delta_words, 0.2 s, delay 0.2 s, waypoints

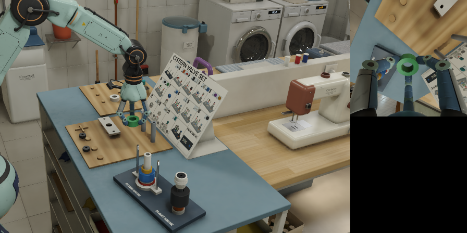R -102 733 1297, 1 100 1, 77 -1 64, 41, tips 0 -31 146, 23 13 146, -24 14 146. Base. Camera 902, 3 48 88, 100 -6 0

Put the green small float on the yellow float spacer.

R right 17 up 18 near 39 tipaway 0 close 14t500512496i483491493m518490492 B500501500
